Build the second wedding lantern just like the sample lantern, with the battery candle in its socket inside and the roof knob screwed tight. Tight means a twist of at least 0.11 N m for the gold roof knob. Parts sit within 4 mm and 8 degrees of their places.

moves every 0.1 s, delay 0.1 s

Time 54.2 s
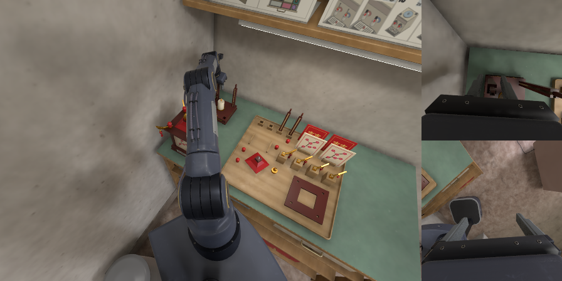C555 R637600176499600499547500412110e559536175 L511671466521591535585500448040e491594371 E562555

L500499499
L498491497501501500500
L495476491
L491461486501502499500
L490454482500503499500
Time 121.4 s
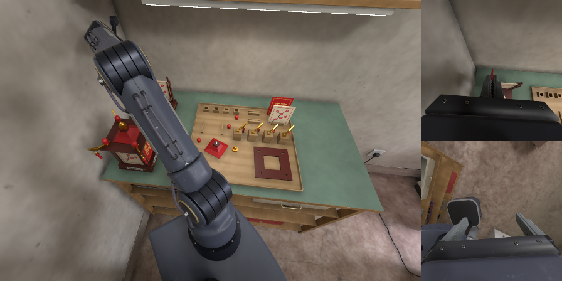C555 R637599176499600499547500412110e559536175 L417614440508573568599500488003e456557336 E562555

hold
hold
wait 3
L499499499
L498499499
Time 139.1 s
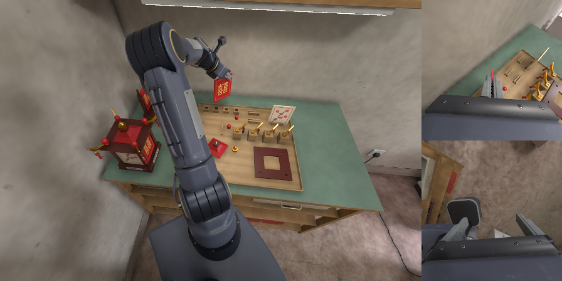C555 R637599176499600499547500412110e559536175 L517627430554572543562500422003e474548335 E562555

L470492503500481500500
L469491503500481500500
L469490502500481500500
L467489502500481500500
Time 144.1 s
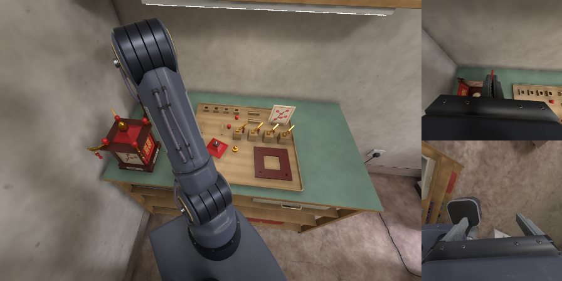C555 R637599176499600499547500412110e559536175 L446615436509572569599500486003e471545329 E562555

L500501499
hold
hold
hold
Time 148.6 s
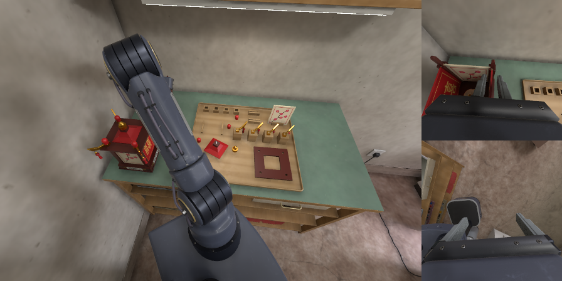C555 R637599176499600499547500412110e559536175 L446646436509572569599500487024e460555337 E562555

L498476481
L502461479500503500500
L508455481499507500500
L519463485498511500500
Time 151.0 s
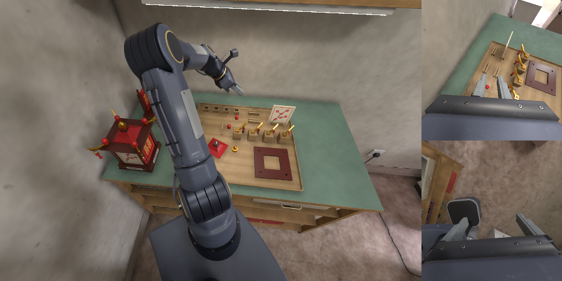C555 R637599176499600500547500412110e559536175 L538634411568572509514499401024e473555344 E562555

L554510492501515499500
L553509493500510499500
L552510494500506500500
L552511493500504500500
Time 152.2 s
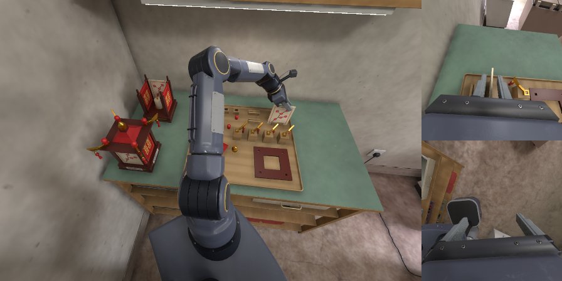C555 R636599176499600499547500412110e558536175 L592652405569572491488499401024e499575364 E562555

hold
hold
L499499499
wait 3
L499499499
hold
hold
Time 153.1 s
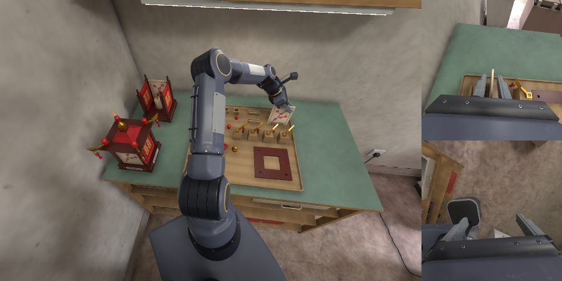C555 R637599176499600499547500412110e558536175 L594654404569572491488499401024e500576364 E562555

L499499499500500500476
hold
hold
hold
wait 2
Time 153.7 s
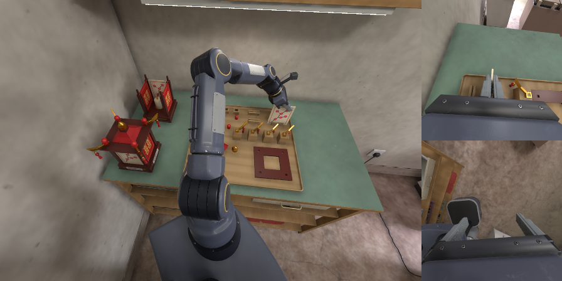C555 R637599176499600499547500412110e558536175 L593654404569572491488499401003e499576364 E562555

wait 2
L500485499
L497472500
L485463500
L470464502
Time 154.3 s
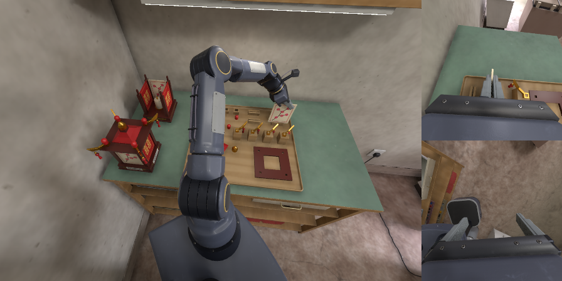C555 R636599176499600499547500412110e558536175 L593649404569572491488499401003e499573363 E562555

L458466504500495500500
L452471506500490500500
L448475506500486500500
L447478507500485500500
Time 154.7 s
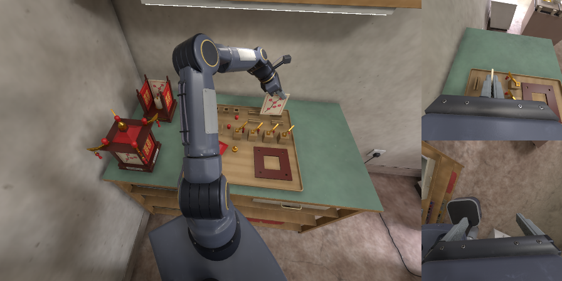C555 R637599176499600499547500412110e559536175 L576635406570572498498499400003e486559352 E562555

L448480508500484501500
L452484508500484501500
L458489506500483500500
L461493505500482500500
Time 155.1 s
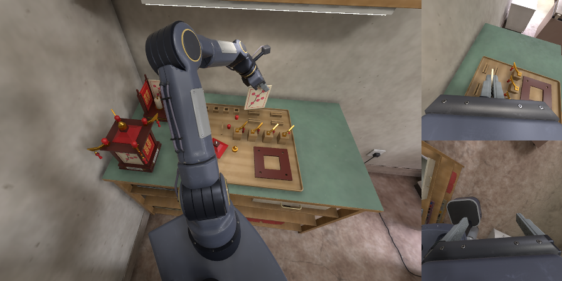C555 R637599176499600499547500412110e559536175 L557628409568572512518499402003e480551342 E562555

L464495504500481500500
L466495503500481500500
L467495501500482500500
L468496500500482501500
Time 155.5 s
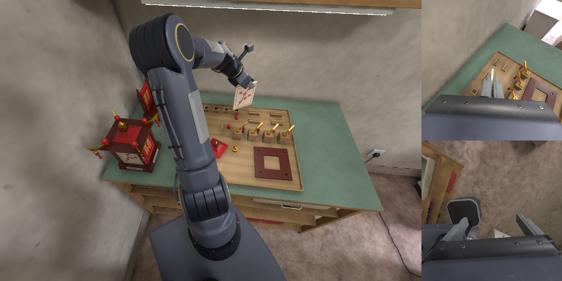C555 R637599176499600499547500412110e559536175 L542626411563572530544499410003e478544331 E562555

L470497500500481501500
L471497500500481500500
L470497499500481500500
L471497498500481500500
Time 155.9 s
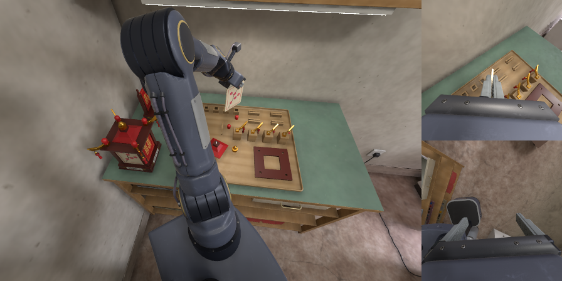C554 R637599176499600499547500412110e559536176 L530624412552572545566499425003e480539322 E562555

L471497498500481500500
L471497498500481500500
L471496498500481500500
L469496498500481500500
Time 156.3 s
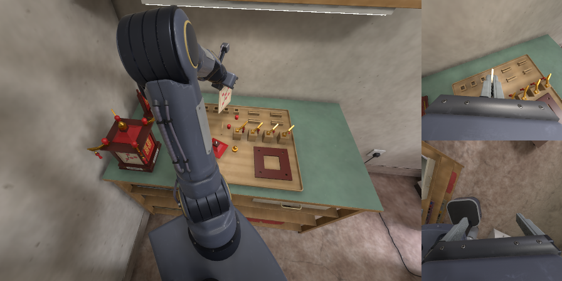C554 R637599176499600499547500412110e559536176 L518623411539572557583499445003e482536315 E562555

L469496497501482500500
L470496497501482499500
L470494496502481499500
L469494496502481499500
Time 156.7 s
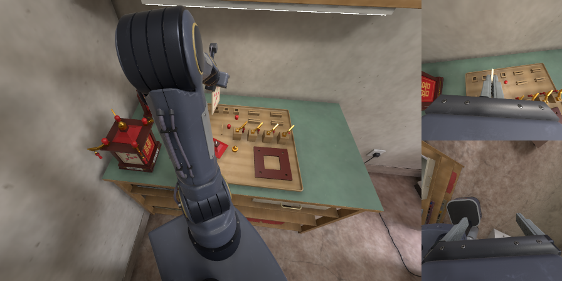C554 R637599176499600499547500412110e559536176 L506622410522571566595499469003e485534308 E562555

L469493495502481499500
L469493494502482498500
L469492494503481498500
L470492494503481498500
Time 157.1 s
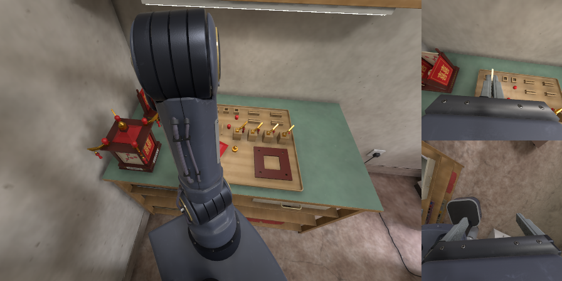C554 R637599176499600499547500412110e559536176 L493619408505569572600498495003e491532303 E562555

L469493494502481499500
L469493494502481499500
L469493494502481498500
L470492494502482498500
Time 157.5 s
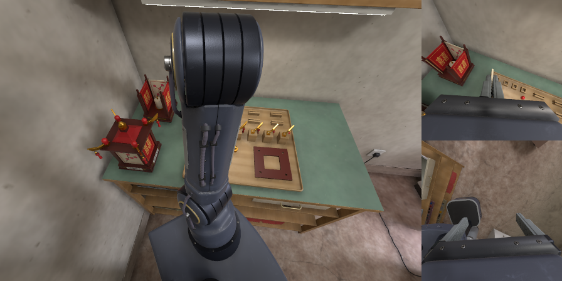C554 R637599176499600500547500412110e559536176 L480616406484566573597495525003e506532301 E562555

L474493495502485498500
L477494496502486499500e518504504
L479495497502487499500e508502504
L480495498501488499500e500500503
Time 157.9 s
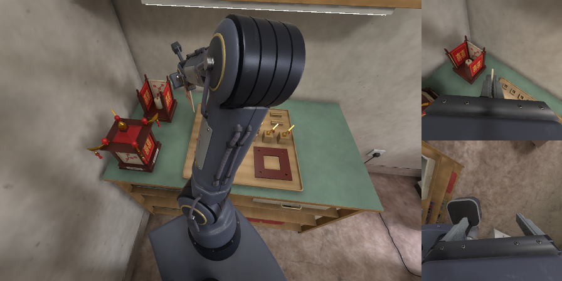C554 R637599176499600500547500412110e559536176 L469614404470565570589492545003e513534302 E562555

L479495498501488498500e494499503
L477495498502486498500e492499504
L474495498502484498500e489499505
L472494499502483497500e486499507
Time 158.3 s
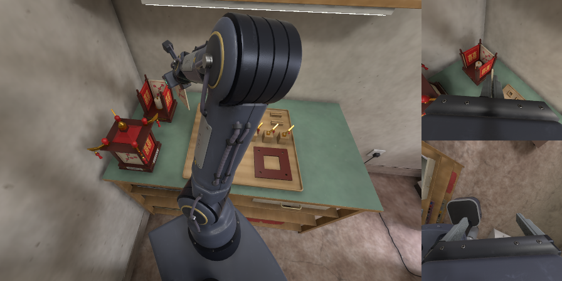C554 R637599176499600500547500412110e559536176 L462612403461564566580489558003e510533303 E562555

L469494499501481496500e482499509
L470493499501481496500e481500510
L469494499501481496500e479500510
L469494499501482496500e476501511
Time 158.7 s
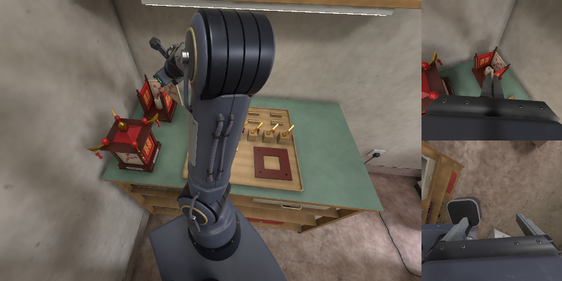C554 R637599176499600500547500412110e559536176 L451610403448566555563485576003e504533306 E562555

L469495499501482496500e472502511
L470495499501483496500e471503510
L480497500500489497500
L492498500500496499500
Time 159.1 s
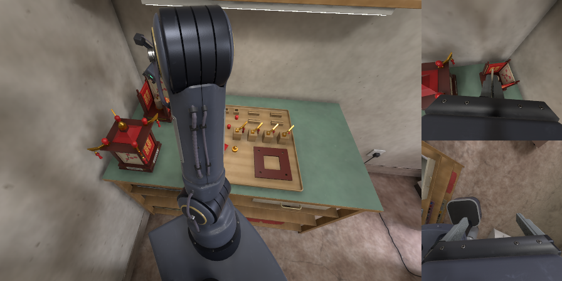C554 R637599176499600500547500412110e559536176 L437608402439569540538480590003e491534311 E562555

L499499499
hold
L498499499500499500500
L485498500501493498500
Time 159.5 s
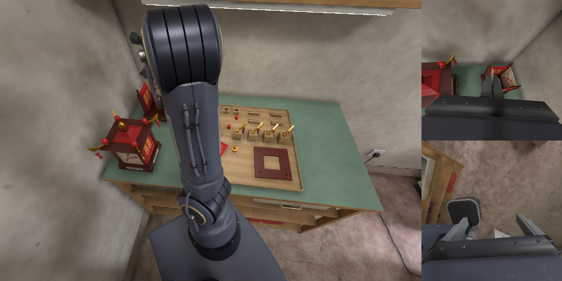C554 R637599176499600500547500412110e559536176 L436608402439569539536480591003e490534311 E562555

L471497501501486497500
L464497505500484497500
L467497509500486499500e467512520
L476497510500490500500e479511517
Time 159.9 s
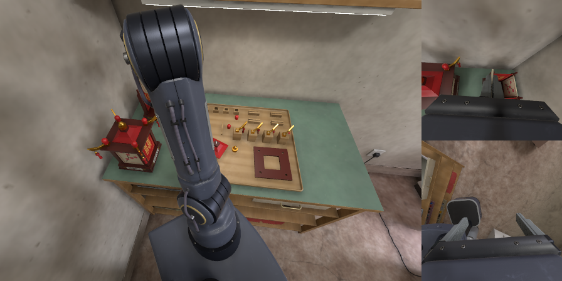C554 R637599176499600500547500412110e559536176 L427607403436571530521479595003e482536315 E562555

L485498508500494501500
hold
L496499500
L499499499
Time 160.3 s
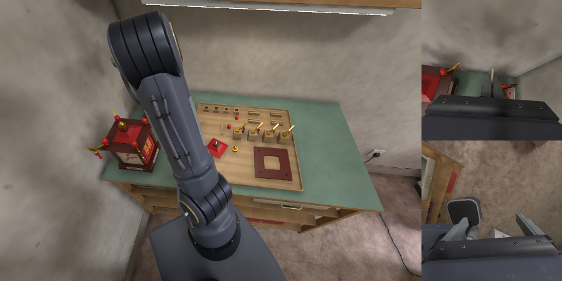C555 R637599176499600500547500412110e559536175 L420606406433571523511479597003e475540321 E562555

hold
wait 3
L501499500
hold
hold
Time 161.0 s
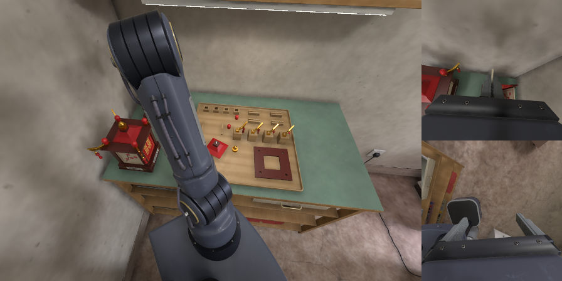C554 R637599176499600499547500412110e559536175 L420606406433570523512479597003e475540321 E562555

L499500500
hold
L500499500
L501500504
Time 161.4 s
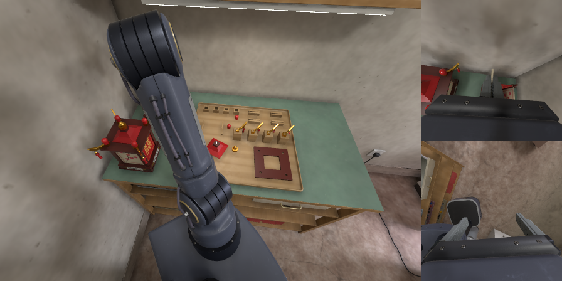C555 R637599176499600499547500412110e559536175 L420606406433570523512479597003e475540321 E562555

L501501508
L501504509
L501506507498500501500
L500509506496500501500
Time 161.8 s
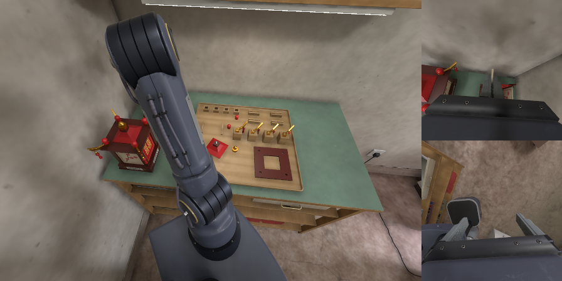C555 R637599176499600500547500412110e559536175 L420607409433570523511479597003e473541323 E562555

L500511507493500501500
L500512508491500501500
L501510509490500501500
L501507507492500501500
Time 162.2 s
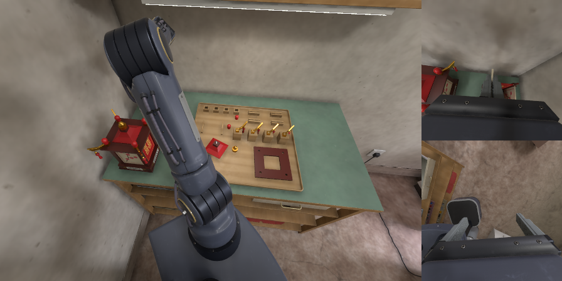C555 R637599176499600500547500412110e559536175 L420611412432571516512489599003e469546329 E562555

L501504505494500501500
L500502502
hold
hold
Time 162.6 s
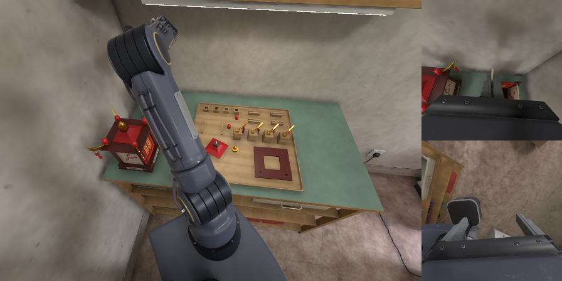C555 R637599176499600499547500412110e559536175 L421614415431572510512498599003e466550334 E562555

hold
hold
L499499500499500499500
L498499500497500498500
L498500500
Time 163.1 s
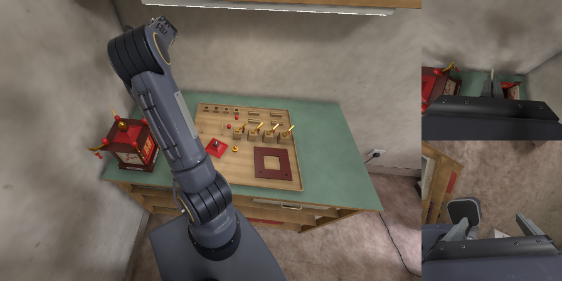C555 R637599176499600499547500412110e559536175 L420614415432572509512498599003e466551334 E562555

L498501500499500499500
L499502499500500499500
L499502499
L500502499500500500500
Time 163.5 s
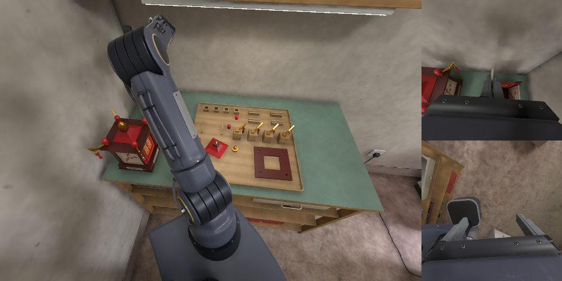C555 R637599176499600499547500412110e559536175 L420615415433574508512500599003e465552335 E562555

L500501499500500501500
L501501499500500502500
L502500499
L501501499
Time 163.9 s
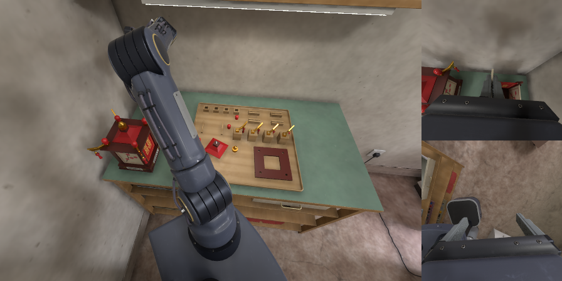C555 R637599176499600499547500412110e559536175 L420616415432572508512500599003e465552336 E562555

L500501499
L500501499
hold
hold
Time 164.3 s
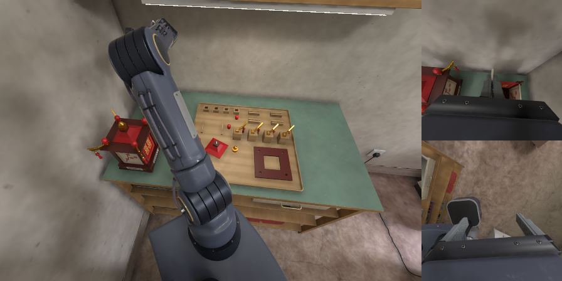C555 R637599176499600499547500412110e559536175 L420616415431572508512500599003e466552336 E562555

hold
L500503499501500501500
L500508499
L501512499
L500513499
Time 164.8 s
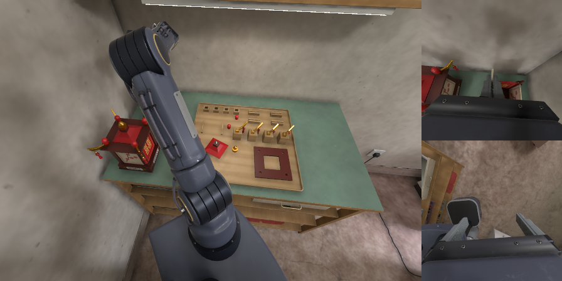C555 R637599176499600499547500412110e559536175 L421618415431572508512500599003e466552336 E562555

L500514499
L499515499
L500515500
L500512500e495505503
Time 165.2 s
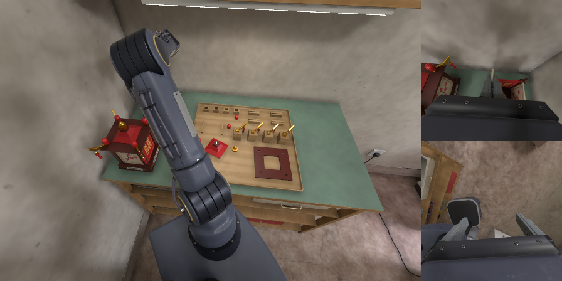C555 R637599176499600499547500412110e559536175 L420625415431572508511500599003e465553338 E562555

L501507499
hold
L500499499
hold
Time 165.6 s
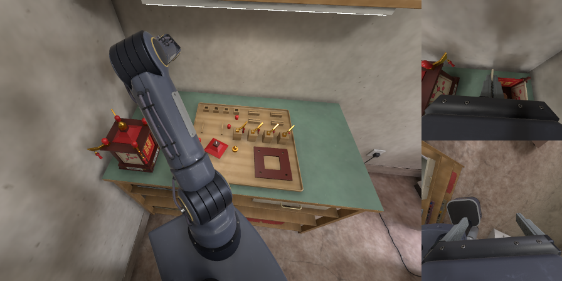C555 R637599176499600499547500412110e559536175 L421628415431572508512500599003e464555339 E562555

L500500499
L500507499
L500515499500501500500
L499520500
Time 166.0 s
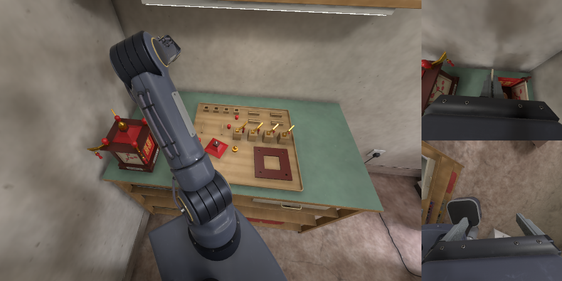C555 R637599176499600499547500412110e559536175 L421629415431572508512500599003e463555339 E562555

L499520500
L500521499
L501521499
L501519499
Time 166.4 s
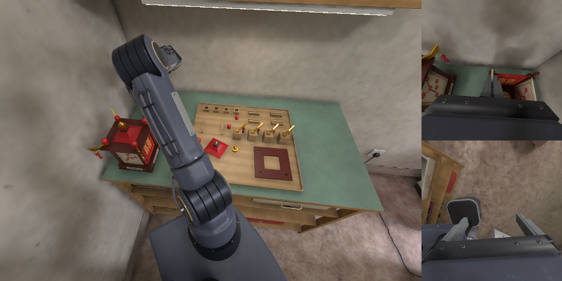C555 R637599176499600499547500412110e559536175 L421638415431572509512500599003e462558341 E562555

L500516499e494509505
L500513499
L499510499
L500506500
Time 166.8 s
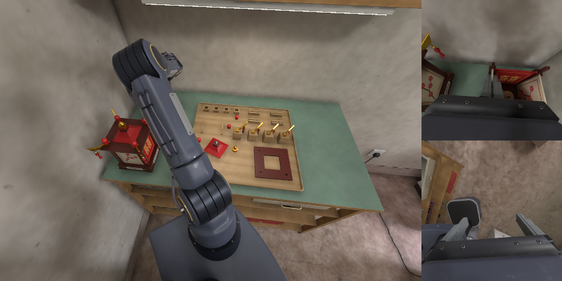C555 R637599176499600499547500412110e559536175 L421645415431572509512500599003e460562344 E562555

L500504499
hold
hold
hold
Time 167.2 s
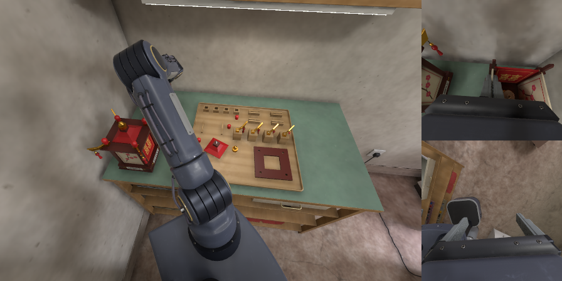C555 R637599176499600499547500412110e559536175 L421647415431572509513500599003e460562344 E562555

L500499500500500500521
hold
L500499499
hold
hold
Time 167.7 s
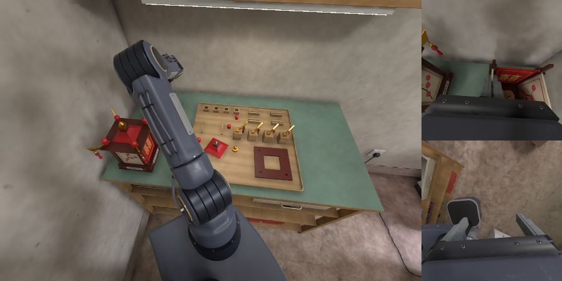C555 R637599176499600499547500412110e559536175 L421647415431572509512500599007e460562345 E562555

hold
hold
hold
hold
